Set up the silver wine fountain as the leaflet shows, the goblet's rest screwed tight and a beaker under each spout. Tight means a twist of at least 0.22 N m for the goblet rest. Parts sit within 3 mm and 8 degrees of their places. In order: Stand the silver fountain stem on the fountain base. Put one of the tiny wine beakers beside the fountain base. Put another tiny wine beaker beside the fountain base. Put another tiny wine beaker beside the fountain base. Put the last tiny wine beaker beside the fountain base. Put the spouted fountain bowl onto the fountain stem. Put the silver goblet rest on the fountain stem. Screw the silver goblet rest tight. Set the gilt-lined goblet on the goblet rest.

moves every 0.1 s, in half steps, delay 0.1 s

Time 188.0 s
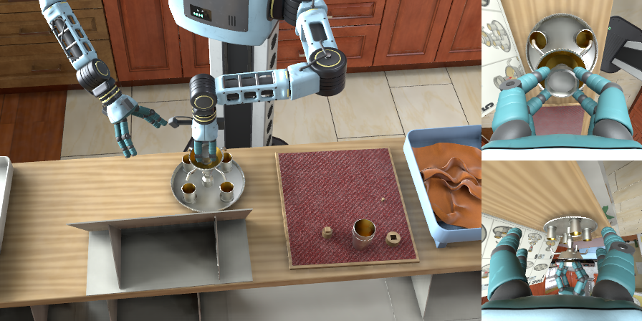C552 R437854553559571460556500583112t519434631i519566631m481566631r481434631e373773631 L481844534500600500506500600032t519524630i519476631m481478631r481523631e556784547

Li502536483m502532485r502467484
L501502503i502536483m502532485r502467484
Li502536483m502532485r502467484
Li502536483m502532485r502467484
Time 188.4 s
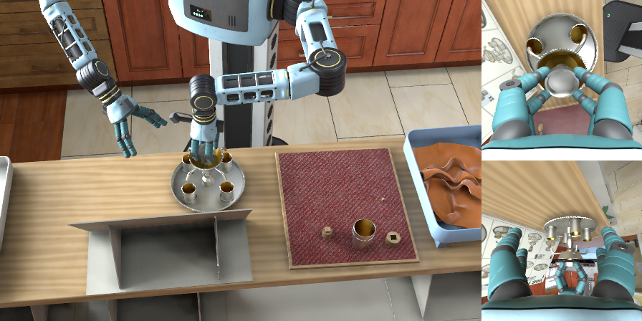C552 R437854553559571460556500583112t519434631i519566631m481566631r481434631e373773631 L481844534500600500520500598032t519524630i519476631m481478631r481523631e556784547

L502502501500508500500i502536483m502532485r502467484
L502502501500520500500i502536483m502532485r502467484
L502502501500550500500i502536483m502532485r502467484
L499502502500586500500i502536483m502532485r502467484
